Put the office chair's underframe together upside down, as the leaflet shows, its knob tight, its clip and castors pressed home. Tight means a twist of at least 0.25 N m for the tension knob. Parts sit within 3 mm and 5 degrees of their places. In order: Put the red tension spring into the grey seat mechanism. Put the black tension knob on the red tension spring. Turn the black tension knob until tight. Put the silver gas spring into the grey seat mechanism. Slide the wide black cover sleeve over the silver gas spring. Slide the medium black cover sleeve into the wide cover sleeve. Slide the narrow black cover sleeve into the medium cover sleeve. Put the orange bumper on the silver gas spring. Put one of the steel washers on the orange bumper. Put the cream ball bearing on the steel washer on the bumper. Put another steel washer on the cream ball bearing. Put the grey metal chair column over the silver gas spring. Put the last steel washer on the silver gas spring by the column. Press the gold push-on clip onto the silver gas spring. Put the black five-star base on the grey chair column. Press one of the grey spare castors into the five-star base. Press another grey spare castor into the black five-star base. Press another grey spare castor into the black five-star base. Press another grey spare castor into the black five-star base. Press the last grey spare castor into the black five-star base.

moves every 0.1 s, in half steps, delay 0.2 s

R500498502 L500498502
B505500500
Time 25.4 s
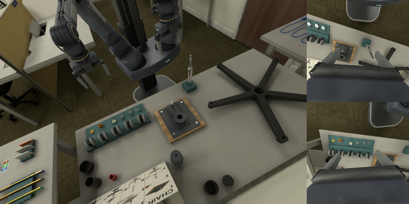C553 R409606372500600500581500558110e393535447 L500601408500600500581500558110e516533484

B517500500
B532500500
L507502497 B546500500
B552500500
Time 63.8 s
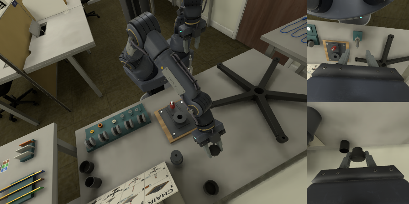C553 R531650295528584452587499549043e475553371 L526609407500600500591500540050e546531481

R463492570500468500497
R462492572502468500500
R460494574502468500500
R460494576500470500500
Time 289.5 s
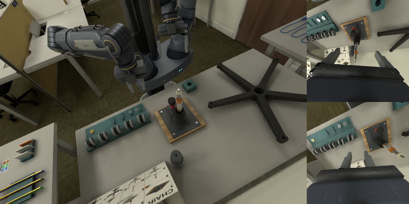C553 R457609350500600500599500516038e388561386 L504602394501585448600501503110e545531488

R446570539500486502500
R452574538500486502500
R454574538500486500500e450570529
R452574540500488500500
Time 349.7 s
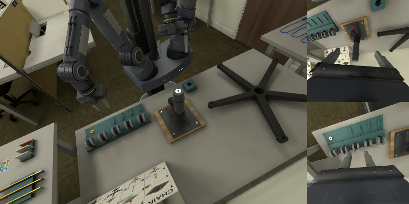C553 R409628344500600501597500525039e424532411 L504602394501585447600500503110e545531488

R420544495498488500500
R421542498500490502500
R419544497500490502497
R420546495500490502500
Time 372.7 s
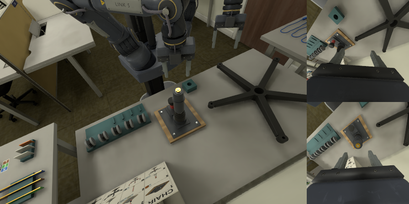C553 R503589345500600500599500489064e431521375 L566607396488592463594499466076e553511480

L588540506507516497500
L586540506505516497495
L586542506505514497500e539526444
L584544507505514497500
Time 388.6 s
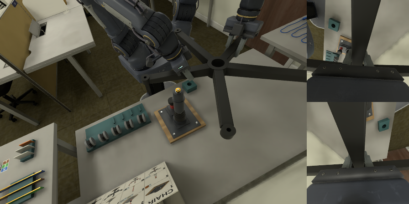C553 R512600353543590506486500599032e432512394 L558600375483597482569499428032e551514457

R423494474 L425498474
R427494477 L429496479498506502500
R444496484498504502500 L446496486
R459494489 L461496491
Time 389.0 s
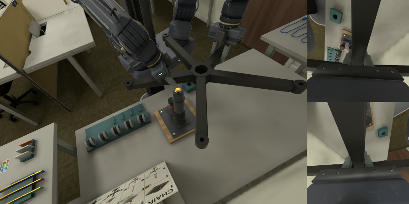C553 R497600348543590505488500599032e425512399 L542600369482597482568499427032e547514453

R479494494 L482496497
R494494497
L502494502498504500500
hold
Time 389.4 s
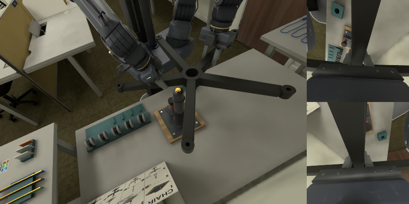C553 R491600347543590505488500599032e424512400 L537600368481597483568500426032e545514451

L500494502
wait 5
B497492500
B493478500
B489467500
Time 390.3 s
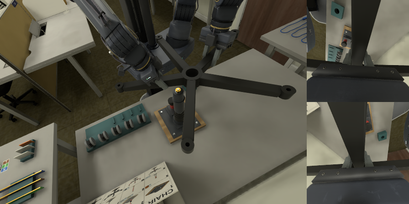C553 R491600347543590505489500599032e423512400 L537600368481597483567500426032e544514451

B489467500
B491474500
hold
hold
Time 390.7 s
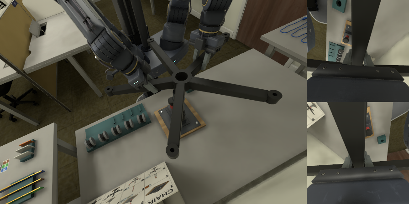C553 R479600343543590505489500599032e412512397 L525600364481597483567500426032e534514448

hold
hold
hold
hold
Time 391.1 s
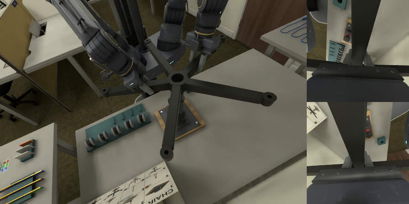C553 R478600343542590505489500599032e410512396 L523600364481597483568500426032e531514447

hold
hold
R499494504500500500500 L501494504500500500500
hold
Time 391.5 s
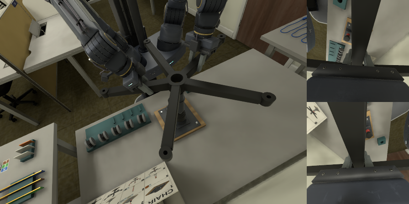C553 R477600342543590505489500599032e409512396 L522600363481597483567500426032e531514447

hold
hold
hold
R500498502 L502498502
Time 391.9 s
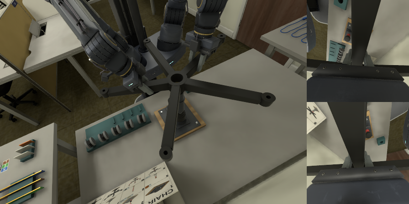C553 R477600343542590506489499599032e410512396 L522600364481597483568501426032e531514446

R500502502 L502502500
R500504502496502499500 L504506501496502499500
R502506502 L504508501
R502508502 L504510503
R500510502 L502512502
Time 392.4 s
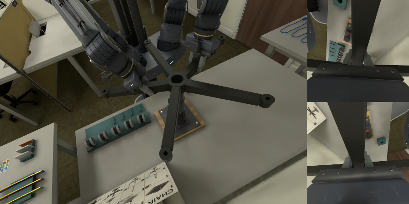C553 R477602343542590504489500599032e410512395 L523602363481597483567500426032e531515446

R500510502 L502510502
R499510504498500500500 L501508504498500500500
R499506504 L501506504
R500500502 L500502502496500499500
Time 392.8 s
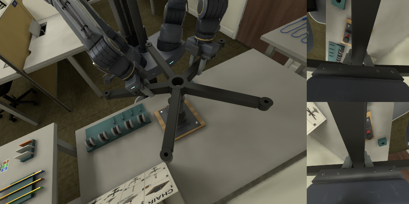C553 R477605343542591504490500599032e411512394 L523606363481597483567500426032e532515444

hold
hold
R499494504
hold
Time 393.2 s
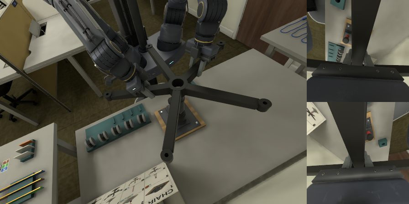C553 R477607343542591504490500599032e411512393 L523607363480596482567500426032e532515444

hold
R500494502498500500500
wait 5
R499496504 L501496504
R499498504
R499498504 L502496502
R499498504 L502498502
R499500504 L502500502
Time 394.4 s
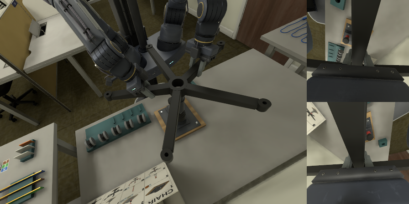C553 R477608343542591504490501599032e411512393 L523608363481596482567500426032e532515444

R499500504 L502500502
R499500504 L500500502
R500500502 L500500502
R500500502 L500498502
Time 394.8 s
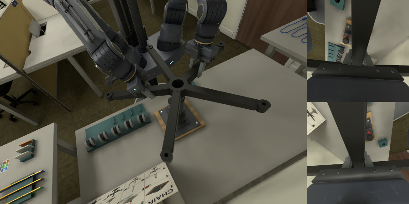C553 R477609343542591504490501599032e412512393 L523609363480596482567500425032e532516443

R499500504 L502498502
R499500504 L502498502
R502498502
R502496502 L500494502
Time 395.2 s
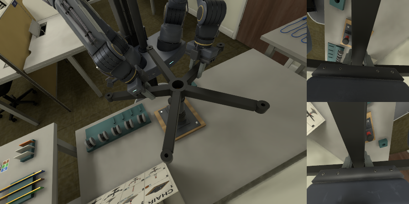C553 R477610343542591504490501599032e412512392 L523610363481596482566500425032e532516443

L500494502
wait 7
R499498504 L500496502
R500504502 L500500502
R500508502 L500506500
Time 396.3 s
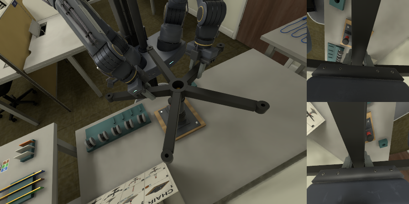C553 R477610343542591504490501599032e412512392 L523611363481596482567500425032e532516443

R498510502498500500500 L500508500
R498512502 L500510502
R500512502 L500510502
R500512502 L502512502
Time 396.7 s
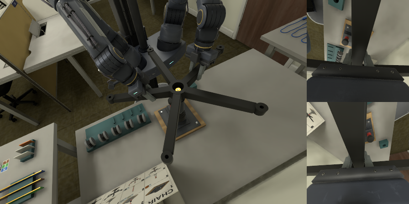C553 R477613343543590504490501599032e413513390 L523614363481597482567499425032e532517441

R500510502 L502512500
R500512502 L500512502
R500512502 L500510502
R500512502 L500510502
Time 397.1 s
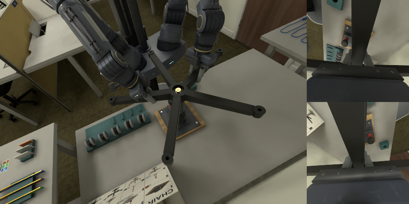C553 R477617343542591504490501599032e415513388 L523618363481596482567500425032e533518439

R500510502 L500508502
R500508502 L502506502
R500502502 L502500502
R499502504
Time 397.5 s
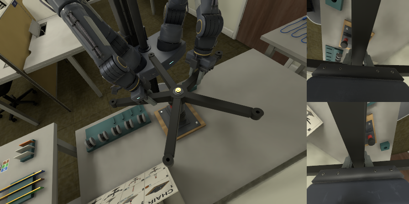C553 R477620343543590504490501599032e416514386 L523620363481596482567499425032e533518438

L502502502
hold
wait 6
R500504502500500500526 L500498502500500500500
L500496502502500500500
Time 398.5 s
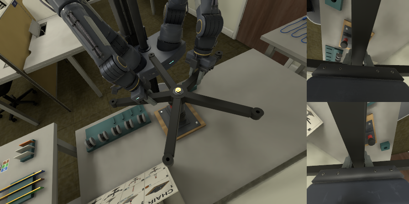C553 R477620343543590503490501599032e416514386 L523620363481596482567499425032e533518438

R500502502
hold
hold
hold
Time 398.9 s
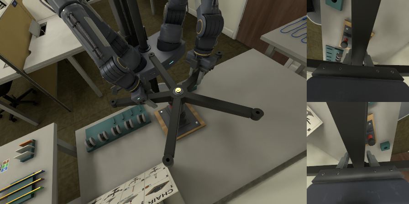C553 R477621343543590504490501599058e416514385 L523620363481597483566500425032e533519438

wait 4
R503498505
hold
hold
hold
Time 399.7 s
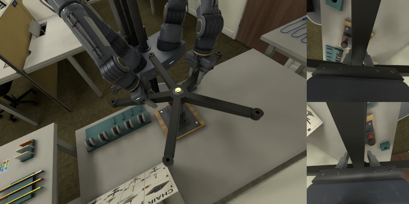C553 R478621343543590503490501599058e416514386 L523620363481597483567500425032e533519438

R495476503
R489452502
R484428501500502500500
R480418500502506502500
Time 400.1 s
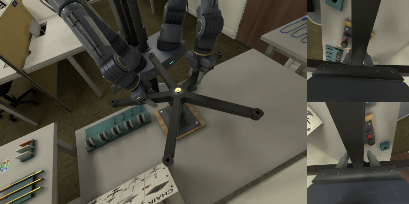C553 R477617343543590504490501599058e414513389 L523620363481597483567500425032e533519438

R477432502502516502500
R477454506502528502500 L499498504500498500500
R480478509501532504500 L497498506500494500500
R482492509501534504500 L494498509500490500500
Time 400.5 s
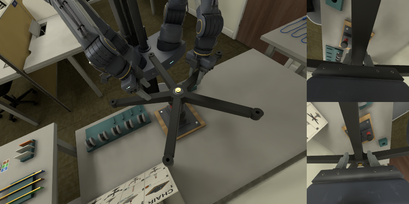C553 R472603343542591500499500600058e407512400 L523620363481597483567500425032e533518438

R482496509503534505500 L494498511500488502500
R482496509503534505500 L492498513500486500500
R480496511501534504500 L490496512500484500500
R478498510502534502500 L490496512500484500500
